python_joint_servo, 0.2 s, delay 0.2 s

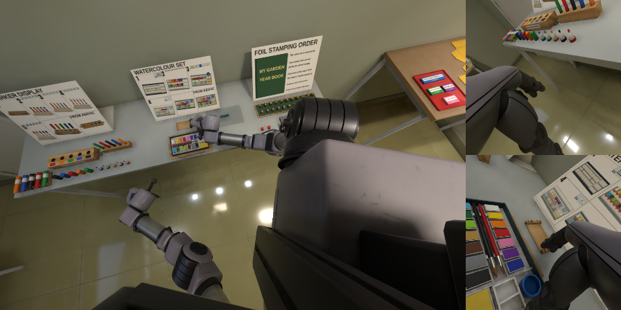R joints -6 17 85 -5 -44 37, 453 -435 49, 7 0 -100, 89 -45 7, 96, tips 15 -12 123, 25 101 126, 5 106 125, -11 40 66, -27 38 60. L joints 34 -17 40 154 40 -160, 622 -24 60, 0 0 -100, -100 0 0, 96, tips 15 12 123, 26 -105 124, 5 -106 125, -16 -106 122, -40 -102 103. Torso joints 653. Base. Camera 170 -51 888, 6 -31 -95, -98 -19 0
right.servo_j([-0.098, 0.303, 1.489, -0.082, -0.763, 0.650])
right.gripper.move(0.096)
right.move_thumb(0.015, -0.012, 0.123)
right.move_index(0.025, 0.101, 0.126)
right.move_middle(0.005, 0.106, 0.125)
right.move_ring(-0.011, 0.040, 0.066)
right.move_little(-0.027, 0.038, 0.060)
left.servo_j([0.601, -0.292, 0.697, 2.682, 0.705, -2.794])
left.gripper.move(0.096)
left.move_thumb(0.015, 0.012, 0.123)
left.move_index(0.026, -0.105, 0.124)
left.move_middle(0.005, -0.106, 0.125)
left.move_ring(-0.016, -0.106, 0.122)
left.move_little(-0.040, -0.102, 0.103)
torso.move(0.653)
base.move(0.000, 0.000, 0.000)

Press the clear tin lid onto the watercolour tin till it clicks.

right.servo_j([-0.181, 0.399, 1.514, -0.126, -0.824, 0.920])
right.gripper.move(0.073)
right.move_thumb(0.015, 0.007, 0.124)
right.move_index(0.025, 0.093, 0.125)
right.move_middle(0.005, 0.094, 0.125)
right.move_ring(-0.011, 0.041, 0.065)
right.move_little(-0.027, 0.038, 0.059)
